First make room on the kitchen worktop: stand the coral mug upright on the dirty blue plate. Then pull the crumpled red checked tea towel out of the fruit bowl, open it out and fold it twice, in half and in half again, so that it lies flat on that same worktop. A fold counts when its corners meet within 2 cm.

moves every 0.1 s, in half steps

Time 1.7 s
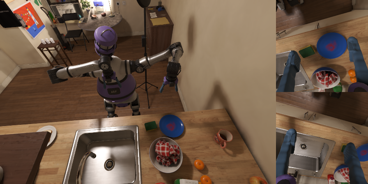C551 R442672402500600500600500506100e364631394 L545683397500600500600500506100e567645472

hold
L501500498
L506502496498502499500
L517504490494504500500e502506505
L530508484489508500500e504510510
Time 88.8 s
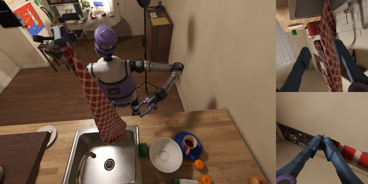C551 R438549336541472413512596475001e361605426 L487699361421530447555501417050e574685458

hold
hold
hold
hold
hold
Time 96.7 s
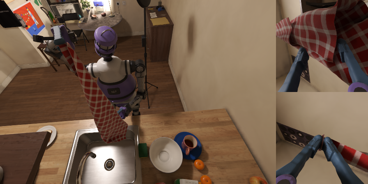C551 R438549336541472413512596475001e361605426 L452690345480438424484579440059e493761451

L500500500500500500460
L500500500500500500462
hold
hold
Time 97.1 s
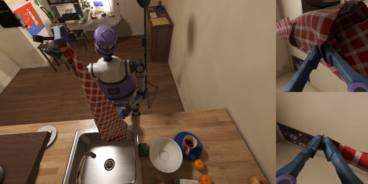C551 R438549336541472413512596475001e361605426 L452690345480438424484578440001e493761451

hold
hold
hold
hold
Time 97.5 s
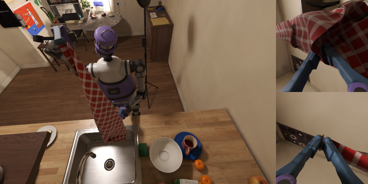C551 R439549336541472413512596475001e361605426 L452690345480438424484578440001e494761451

hold
hold
hold
hold
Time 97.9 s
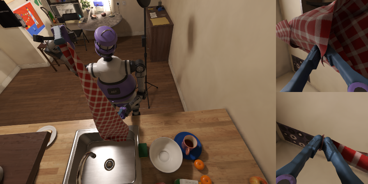C551 R439549336541472413512596475001e361605426 L452690345480438424484578440001e494761451

hold
hold
hold
hold
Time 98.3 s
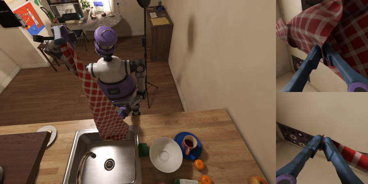C551 R439549336541472413512596475001e361605426 L452690345481438424484579440001e493761452

hold
hold
L500500500500500500500
hold
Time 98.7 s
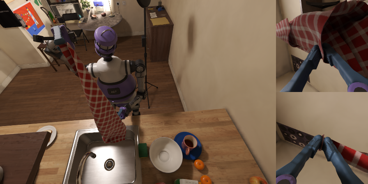C551 R439549336541472413512596475001e361605426 L452690345480438424484579440002e493761451

hold
hold
hold
hold
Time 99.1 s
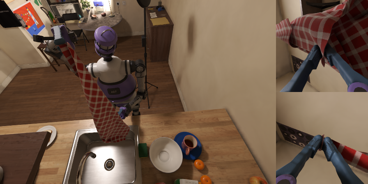C551 R439549336541472413512596475001e361605426 L452690345480438424484579440001e493761451

hold
hold
hold
hold
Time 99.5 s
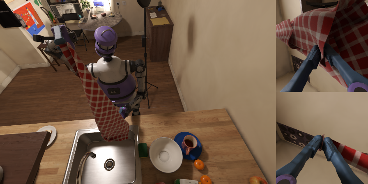C551 R439549336541472413512596475001e361605426 L452690345480438424484579440001e494761451

hold
hold
hold
hold
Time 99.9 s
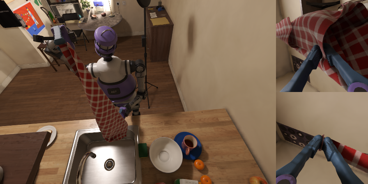C551 R439549336541472413512596475001e361605426 L452690345480438424484578440001e493761451

hold
hold
hold
hold
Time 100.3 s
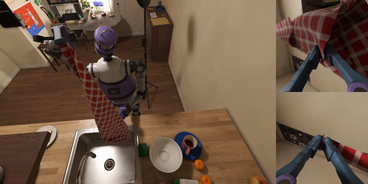C551 R439549336541472413512596475001e361605426 L452690345480438424484578440001e494761451

hold
hold
hold
hold
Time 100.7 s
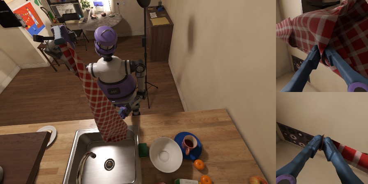C551 R439549336541472413512596475001e361605426 L452690345480438424484579440001e493761451

hold
hold
hold
hold
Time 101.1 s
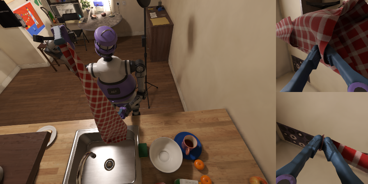C551 R438549336541472413512596475001e361605426 L452690345480438424484579440001e493761451

hold
hold
hold
hold
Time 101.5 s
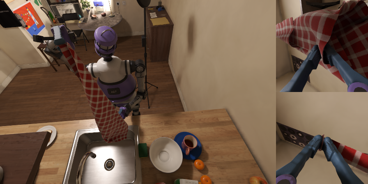C551 R438549336541472413512596475001e361605426 L452690345480438424484579440001e493761451

hold
hold
hold
hold
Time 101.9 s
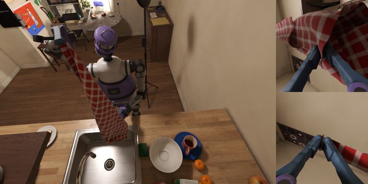C551 R439549336541472413512596475001e361605426 L452690345480438424484579440001e493761451

hold
hold
hold
hold
hold
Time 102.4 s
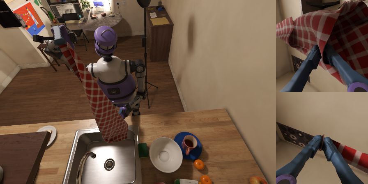C551 R438549336541472413512596475001e361605426 L452690345480438424484579440001e493761451

hold
hold
hold
hold
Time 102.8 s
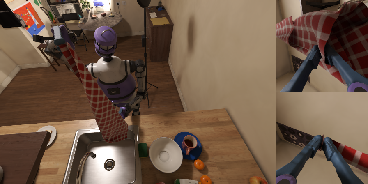C551 R438549336541472413512596475001e361605426 L452690345480438424484579440001e493761451

hold
hold
hold
hold
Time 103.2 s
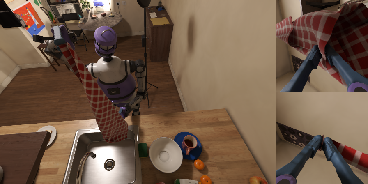C551 R438549336541472413512596475001e361605426 L452690345480438424484579440001e493761451

hold
hold
hold
hold
hold
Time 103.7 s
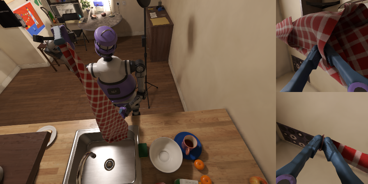C551 R438549336541472413512596475001e361605426 L452690345480438424484579440001e493761451

hold
hold
hold
hold
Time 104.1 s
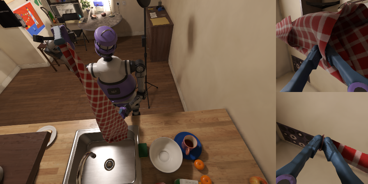C551 R438549336541472413512596475001e361605426 L452690345480438424484579440001e493761451

hold
hold
hold
hold
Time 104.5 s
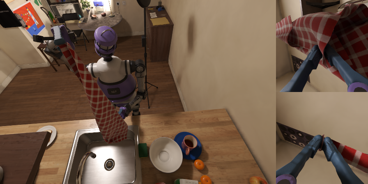C551 R439549336541472413512596475001e361605426 L452690345480438424484579440001e493761451

hold
hold
hold
hold
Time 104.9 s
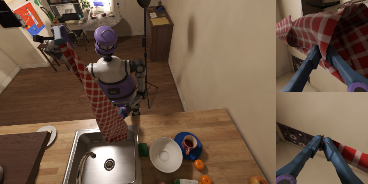C551 R438549336541472413512596475001e361605426 L452690345480438424484579440001e493761451

hold
hold
hold
hold
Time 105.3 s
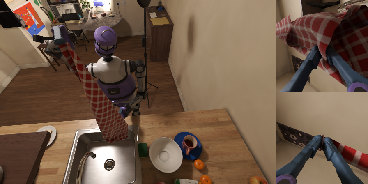C551 R438549336541472413512596475001e361605426 L452690345480438424484579440001e493761451

hold
hold
hold
hold
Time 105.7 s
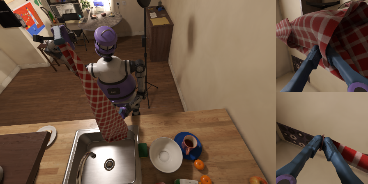C551 R438549336541472413512596475001e361605426 L452690345480438424484579440001e493761451

hold
hold
hold
hold
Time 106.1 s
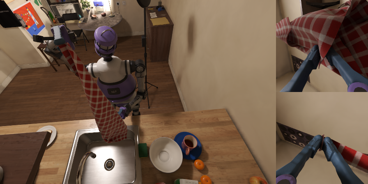C551 R438549336541472413512596475001e361605426 L452690345480438424484579440001e493761451

hold
hold
hold
hold
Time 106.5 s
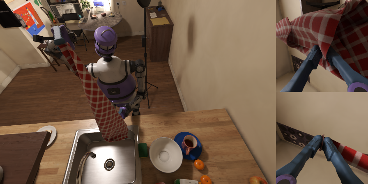C551 R439549336541472413512596475001e361605426 L452690345480438424484579440001e493761451

hold
hold
hold
hold
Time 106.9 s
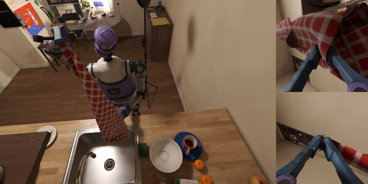C551 R439549336541472413512596475001e361605426 L452690345480438424484579440001e493761451

hold
hold
hold
hold
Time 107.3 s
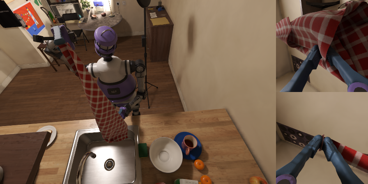C551 R438549336541472413512596475001e361605426 L452690345480438424484579440001e493761451

hold
hold
hold
hold
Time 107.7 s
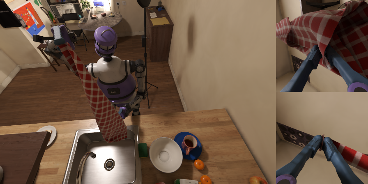C551 R438549336541472413512596475001e361605426 L452690345480438424484579440001e493761451

hold
hold
hold
hold
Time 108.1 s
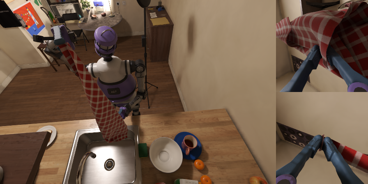C551 R438549336541472413512596475001e361605426 L452690345480438424484579440001e493761451

hold
hold
hold
hold
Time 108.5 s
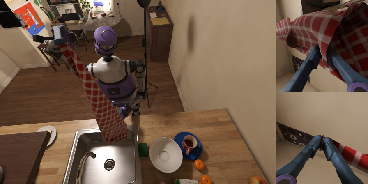C551 R438549336541472413512596475001e361605426 L452690345480438424484579440001e493761451

hold
hold
hold
hold
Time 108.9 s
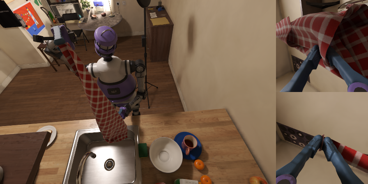C551 R438549336541472413512596475001e361605426 L452690345480438424484579440001e493761451

hold
hold
hold
hold
